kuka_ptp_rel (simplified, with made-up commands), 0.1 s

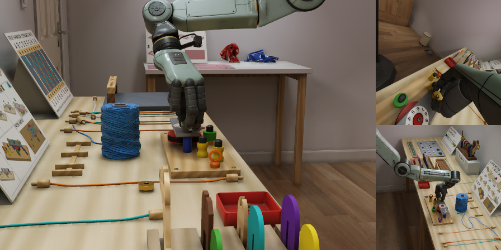R joints -3 34 51 34 -101 -113, 599 128 87, -1 0 -100, -47 88 0, 19, tips 19 37 148, 31 75 150, 8 74 149, -13 50 68. Torso joints 782. Camera 514 1228 318, 7 -97 -21, -100 -8 1

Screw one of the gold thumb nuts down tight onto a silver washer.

PTP_REL {A1 0.59, A2 -3.39, A3 5.75, A4 0.88, A5 3.01, A6 7.91}
GRIP(4.3)
